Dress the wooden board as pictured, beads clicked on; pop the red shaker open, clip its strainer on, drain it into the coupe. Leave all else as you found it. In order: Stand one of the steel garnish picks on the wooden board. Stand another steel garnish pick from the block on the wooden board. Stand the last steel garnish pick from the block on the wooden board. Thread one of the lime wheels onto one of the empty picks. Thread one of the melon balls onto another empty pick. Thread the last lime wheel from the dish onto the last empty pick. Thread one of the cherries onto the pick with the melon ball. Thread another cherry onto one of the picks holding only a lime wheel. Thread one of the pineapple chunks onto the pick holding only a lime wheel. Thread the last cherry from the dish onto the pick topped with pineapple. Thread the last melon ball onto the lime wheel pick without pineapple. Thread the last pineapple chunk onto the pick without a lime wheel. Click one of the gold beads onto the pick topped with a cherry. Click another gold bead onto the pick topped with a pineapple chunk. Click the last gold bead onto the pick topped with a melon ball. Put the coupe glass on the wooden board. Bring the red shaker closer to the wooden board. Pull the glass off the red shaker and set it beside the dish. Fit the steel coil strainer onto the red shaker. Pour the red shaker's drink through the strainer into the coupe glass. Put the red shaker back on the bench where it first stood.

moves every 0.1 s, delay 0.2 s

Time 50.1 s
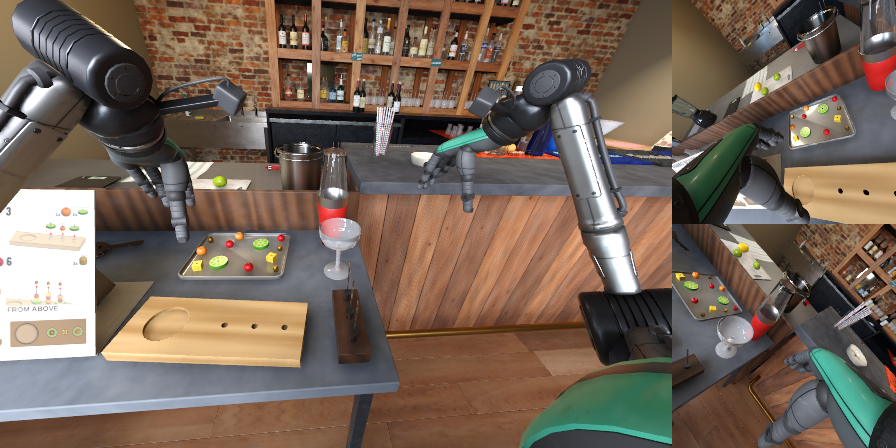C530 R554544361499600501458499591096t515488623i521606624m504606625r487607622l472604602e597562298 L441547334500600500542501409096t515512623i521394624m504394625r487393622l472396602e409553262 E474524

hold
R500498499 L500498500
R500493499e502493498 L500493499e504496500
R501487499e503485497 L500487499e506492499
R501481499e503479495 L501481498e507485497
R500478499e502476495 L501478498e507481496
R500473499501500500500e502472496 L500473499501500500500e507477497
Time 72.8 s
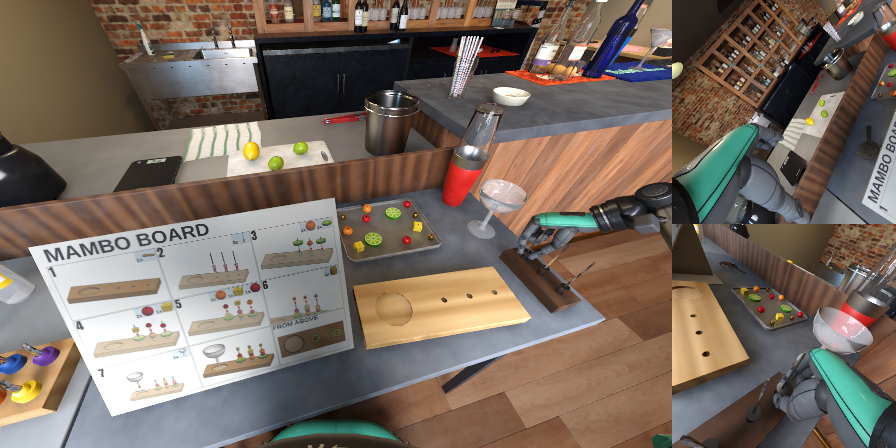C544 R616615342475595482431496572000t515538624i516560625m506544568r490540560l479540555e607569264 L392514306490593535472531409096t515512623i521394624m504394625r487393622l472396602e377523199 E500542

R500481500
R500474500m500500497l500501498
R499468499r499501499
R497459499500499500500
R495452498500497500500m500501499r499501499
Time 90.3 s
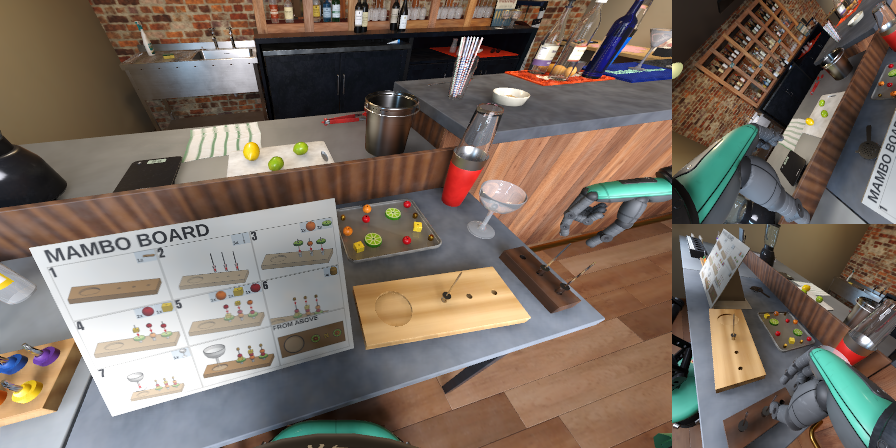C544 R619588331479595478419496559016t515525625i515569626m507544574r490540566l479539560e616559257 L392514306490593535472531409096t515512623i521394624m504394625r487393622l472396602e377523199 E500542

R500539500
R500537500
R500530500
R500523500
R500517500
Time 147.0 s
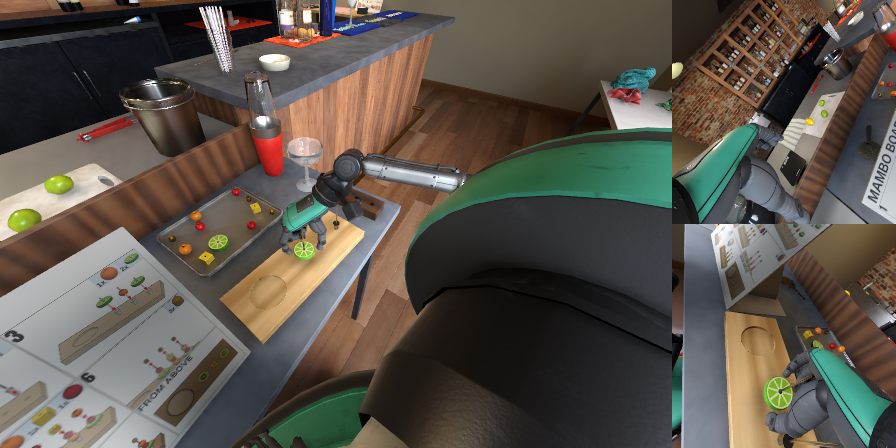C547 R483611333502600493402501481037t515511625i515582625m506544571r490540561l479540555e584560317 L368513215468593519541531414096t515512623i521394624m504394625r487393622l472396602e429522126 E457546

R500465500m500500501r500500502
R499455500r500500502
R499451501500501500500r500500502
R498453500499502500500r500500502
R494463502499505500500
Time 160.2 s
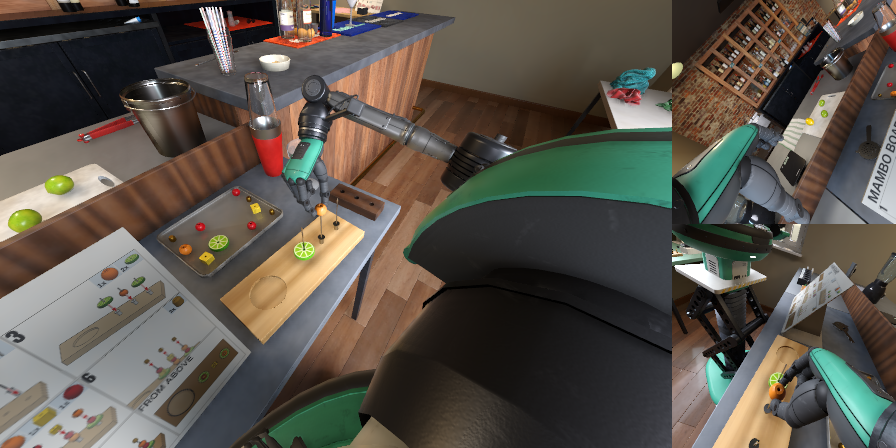C547 R491591346527594479437501422011t516528625i515564626m507545566r490542558l479540553e560556333 L367513215468593519541531414096t515512623i521394624m504394625r487393622l472396602e429522126 E457546

hold
R500508500
R501518500
R501526500
R500530500
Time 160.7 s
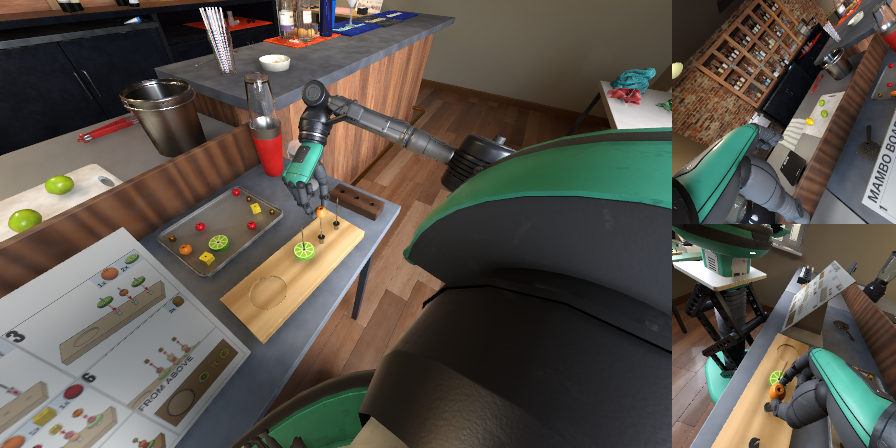C547 R491594346527594479437501422011t515528624i515564626m507545566r490542558l479540553e560556333 L367513215468593519541531414096t515512623i521394624m504394625r487393622l472396602e429522126 E457546

R500530500
R500527500
R500521500
R500515500
R500508499
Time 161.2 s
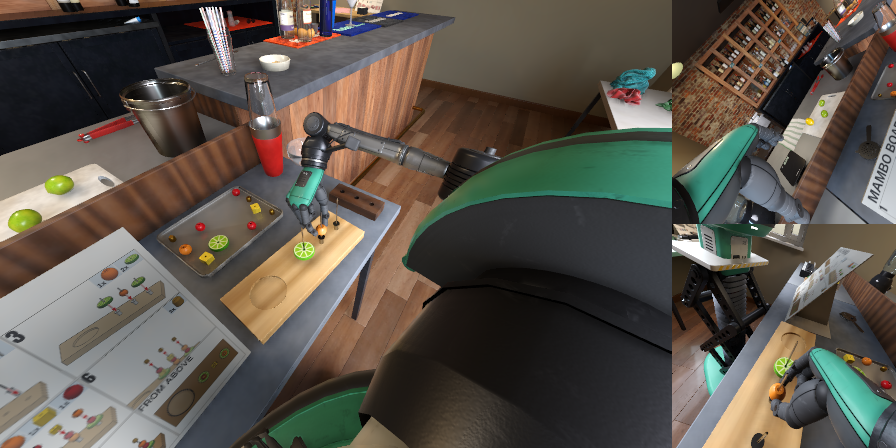C547 R491608346528594479437501422011t515528624i515564626m507545566r490542558l479540553e559561332 L367513215468593519541531414096t515512623i521394624m504394625r487393622l472396602e429522126 E457546

hold
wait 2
Rt500503499i500497499
Rt499500500i500500501
Rt500499500i500501500
Rt500498500i500502500
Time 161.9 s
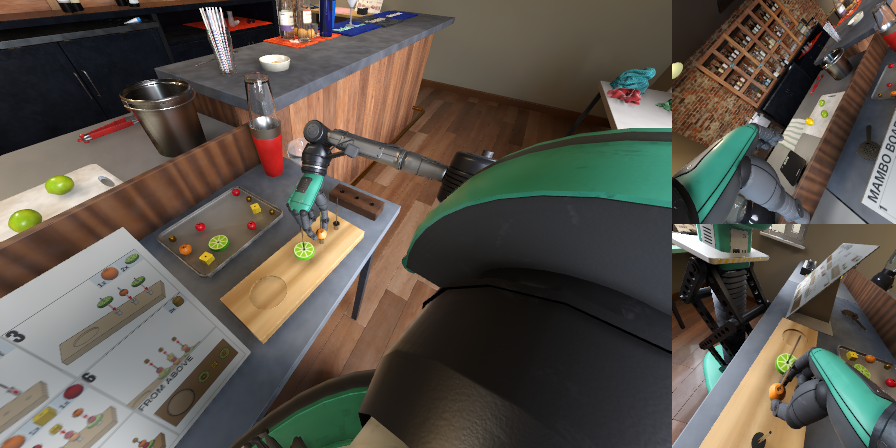C547 R491611346527594479437501422011t516528624i515564626m507545566r490542558l479540553e559562331 L367513215468593519541531414096t515512623i521394624m504394625r487393622l472396602e429522126 E457546

Rt500497500i500502499
Rt500497500i500503500
Ri500504500m500499503r500499503l500499503
Rm500498504r500498503l500499504
Rm499500506r500498504l500499503
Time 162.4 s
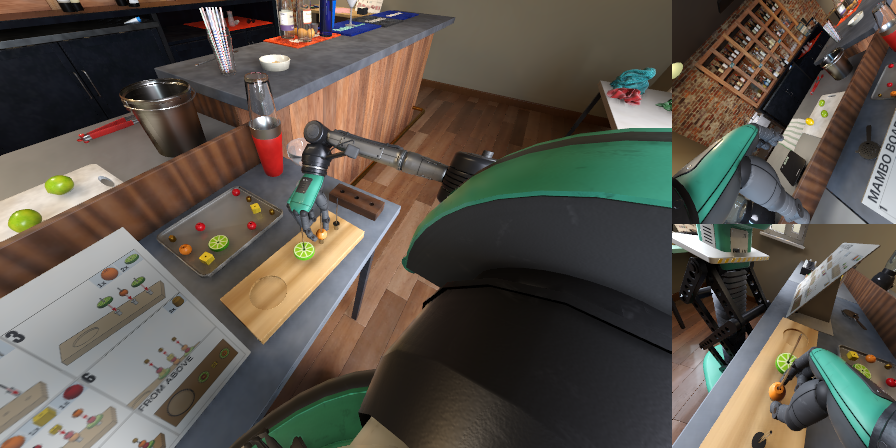C547 R491612346527594479437501422016t515525624i515567626m507545566r490542558l479540553e559562331 L367513215468593519541531414096t515512623i521394624m504394625r487393622l472396602e429522126 E457546

Rm499500505r500499503l500500502
R500494500m500500502l500500502
R500485500i500499500m500500502r500500502
R500473500m500500502r500500502l501500502
R500461500
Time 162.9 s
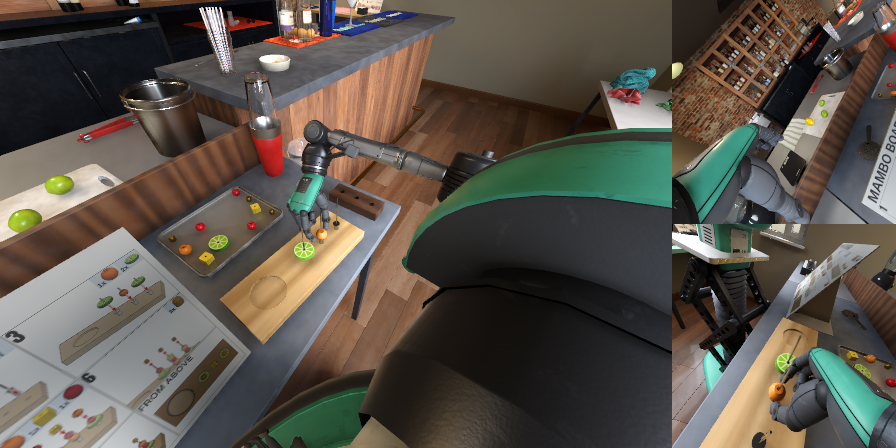C547 R491611346527594479437501422018t515524624i515570626m506543572r490539563l478539557e559562331 L367513215468593519541531414096t515512623i521394624m504394625r487393622l472396602e429522126 E457546

R499454501r500501501e502484506
R498453500500501501500r500501501l500500501e500484506
R494460500500502501500
R488471500501503501500
R477486499502505501500
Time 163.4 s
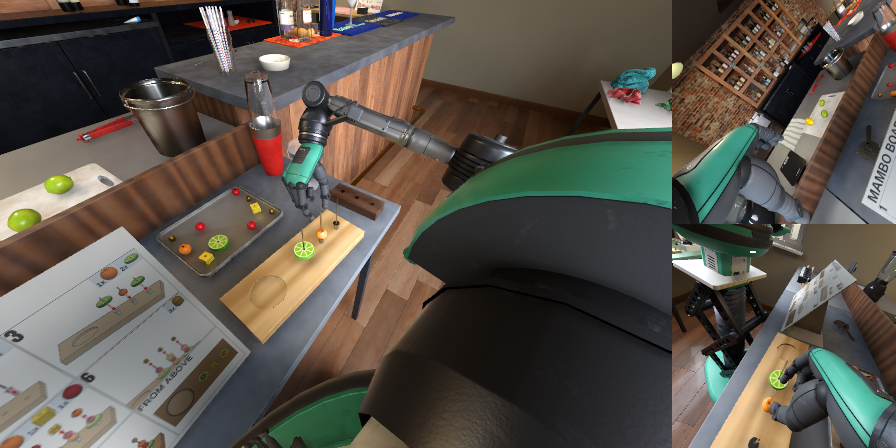C547 R490590346527594479437501422017t515524624i516570626m506543574r490540565l479539559e560555334 L368513215468593519541531414096t515512623i521394624m504394625r487393622l472396602e429522126 E457546

R466498499503506502500
R457507499504507503500
R452512499505509504500
R450514499505510505500
R449514499505510505500
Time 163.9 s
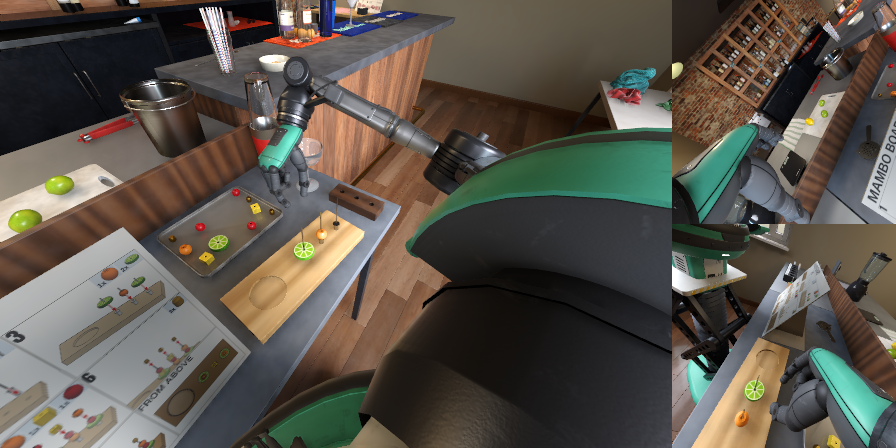C547 R476584346522596481430502429017t515524624i516570626m506543574r490540566l479539560e551556336 L367513215468593519541531414096t515512623i521394624m504394625r487393622l472396602e429522126 E457546

R449515499506509505500
R448515499506509505500
R449515499506510505500
R450516499505510505500
R456520499505508504500e475504495
